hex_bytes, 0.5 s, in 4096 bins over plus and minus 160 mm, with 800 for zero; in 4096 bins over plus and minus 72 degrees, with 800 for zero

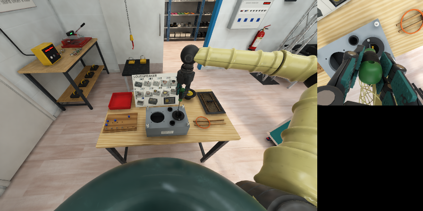R 147 442 507, 0 100 -1, 77 -1 -64, 31. Base. Head -5 48. Camera 776, 0 74 67, 100 0 0

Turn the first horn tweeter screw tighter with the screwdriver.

74289A7EB7FF7FF1B4FF9800800800800800
